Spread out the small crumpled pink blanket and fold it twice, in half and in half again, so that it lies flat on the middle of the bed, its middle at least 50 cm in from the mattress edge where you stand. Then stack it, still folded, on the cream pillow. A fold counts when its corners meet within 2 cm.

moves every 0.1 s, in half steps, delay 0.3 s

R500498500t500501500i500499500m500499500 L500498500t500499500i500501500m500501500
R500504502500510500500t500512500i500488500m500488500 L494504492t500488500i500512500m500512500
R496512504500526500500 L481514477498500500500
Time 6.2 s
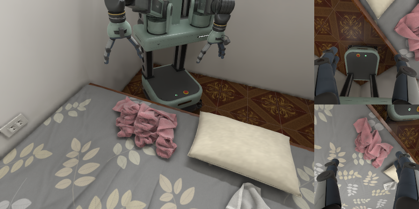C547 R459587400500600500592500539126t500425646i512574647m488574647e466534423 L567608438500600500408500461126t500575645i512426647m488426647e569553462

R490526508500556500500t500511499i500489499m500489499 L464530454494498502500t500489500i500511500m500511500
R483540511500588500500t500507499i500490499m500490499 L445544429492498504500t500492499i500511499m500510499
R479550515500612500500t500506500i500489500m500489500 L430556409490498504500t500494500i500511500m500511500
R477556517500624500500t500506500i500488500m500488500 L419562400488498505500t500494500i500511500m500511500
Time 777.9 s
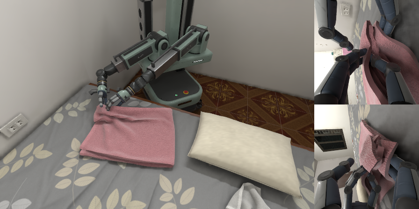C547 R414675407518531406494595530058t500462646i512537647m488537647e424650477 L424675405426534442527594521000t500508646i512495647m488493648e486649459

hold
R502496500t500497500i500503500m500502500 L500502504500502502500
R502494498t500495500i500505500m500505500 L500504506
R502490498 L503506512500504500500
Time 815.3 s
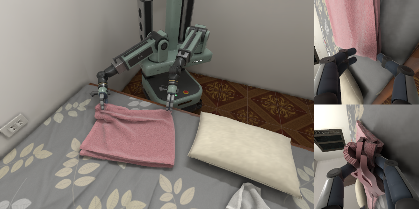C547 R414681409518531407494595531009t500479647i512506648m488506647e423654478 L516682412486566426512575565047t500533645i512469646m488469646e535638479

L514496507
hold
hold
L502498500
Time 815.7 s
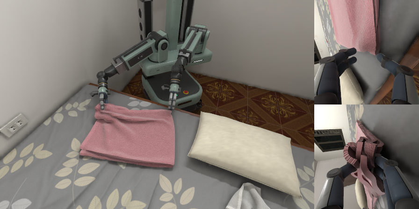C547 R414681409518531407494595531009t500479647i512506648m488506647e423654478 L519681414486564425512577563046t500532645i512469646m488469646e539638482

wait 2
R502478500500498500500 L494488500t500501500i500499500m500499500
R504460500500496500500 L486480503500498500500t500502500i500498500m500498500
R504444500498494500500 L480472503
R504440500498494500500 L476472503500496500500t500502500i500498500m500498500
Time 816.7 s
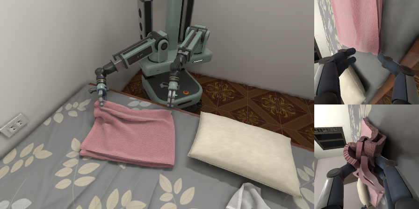C547 R414672409521531407494595530010t500479647i512506648m488506647e422648478 L516677415487564424511577563050t500534645i512467646m488467646e537635483

R506438500498494500500 L428494503502504500500
R508436500500494500500 L428494501502504502500i500498500m500498500
R510434500500494500500 L428492501504504500500t500501500
R512434499500494500500 L430494501t500502500
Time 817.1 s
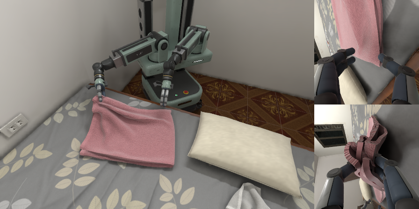C547 R415661408524530408492595529010t500480647i512506648m488507648e421639478 L504675415486565425512576564054t500536645i512465646m488465646e526633482

R512434499500494500500 L436502503504504500500
R512434497500494500500 L446510503504504500500i500498500m500498500
R510434498500494500500 L452516500504506500500
R510434498500494500500 L454520500504506500500t500501500
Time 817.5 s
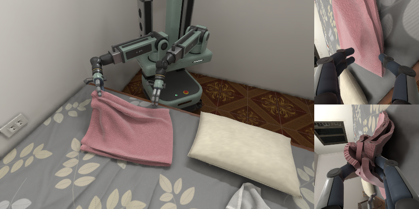C547 R417650408528530409491595529010t500480647i512506648m488507648e421630477 L491675415485566427513575565056t500537645i512464646m488464646e516632480

R510434500500494500500 L454520500504506500500
R512434499500494500500 L458518500504506500500
R512432499500494500500 L470512501
R512436497500494500500
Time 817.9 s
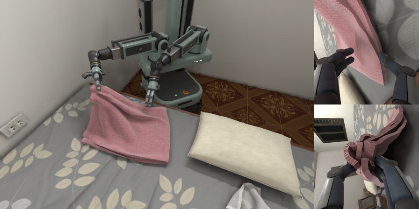C547 R418640407530531410490595529010t500480647i512506648m488507648e421623476 L484678416483568429515573566058t500538645i512463646m488463646e511634479

R508454500 L496502500
L500502500
hold
hold
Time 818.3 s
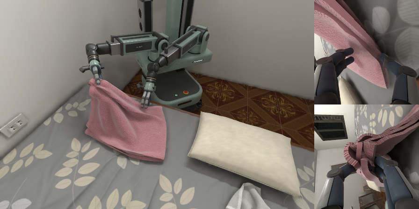C547 R420630407533532411489595530010t500480647i512506648m488507648e421614475 L479680416482569430517572567059t500538645i512463646m488463646e506635477

L502500500
hold
hold
hold
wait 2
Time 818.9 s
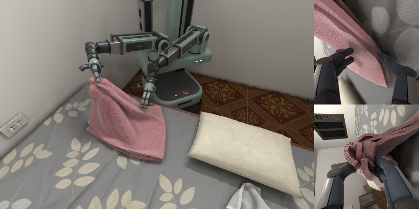C547 R420628407534531411489595529010t500480647i512506648m488507648e421613475 L479681416482569430517572567059t500538645i512463646m488463646e506636477

hold
L500498500500500502500t500501500i500499500m500499500
L494496496500492510500t500503500i500497500m500497500
L488494495501484520500t500506500i500494500m500494500
L482492493501478526500
L480492493501476528500t500505500i500495500m500495500
R502496500 L482494491501476530500t500504500i500496500m500496500
L482496491499476530500t500505500i500495500m500495500
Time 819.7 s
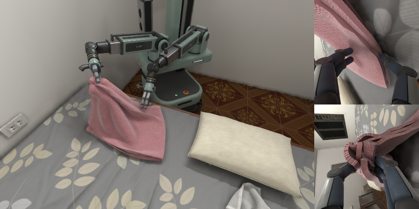C547 R420628407534531411489595529010t500480647i512506648m488507648e421613475 L477680415481568429508573568066t500542645i512459646m488459646e505636477

L481498489499476530500t500505500i500495500m500495500
L479498485500478532500t500505500i500495500m500495500
L481500483500478532500t500505500i500495500m500495500
L483502481500478532500t500504500i500496500m500495500
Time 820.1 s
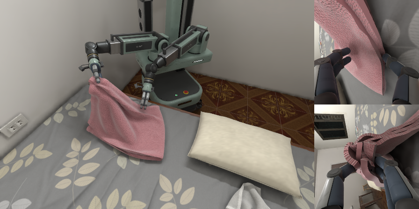C547 R420628407534531411489595529010t500480647i512506648m488507648e421613475 L474680414480566427488572568074t500546645i512455646m488455646e503637477

L489502477499484522500i500497500
L495502472501490512500t500502500i500498500
L500500466
L502498466500496502500i500498500m500499500
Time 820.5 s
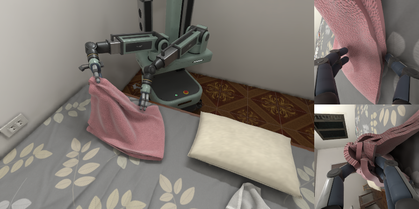C547 R421628407534531411489595529010t500480647i512506648m488507648e421612475 L470680410478561424464567565087t500553645i512449646m488449646e500640475

L502498464
L504498464t500501500m500499500
L504500464500498500500
L502498468
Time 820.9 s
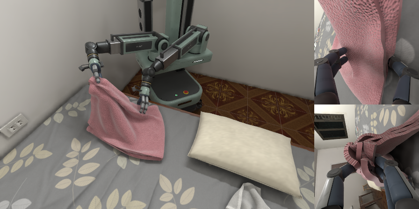C547 R420628407534531411489595529010t500480647i512506648m488507648e421612475 L470680406479561424459566564089t500554645i512448646m488447646e499640471

L501498478500498500500
hold
hold
Lt500501500
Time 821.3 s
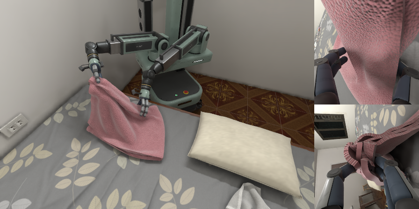C547 R421628407534531411489595529010t500480647i512506648m488507648e421612475 L470680399480561423459566563091t500555645i512447646m488447646e499640465

hold
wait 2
L510500504498504494500t500498500i500501500m500501500
L518498509496506490500
L527498513493510486500t500493501i500505501m500506501
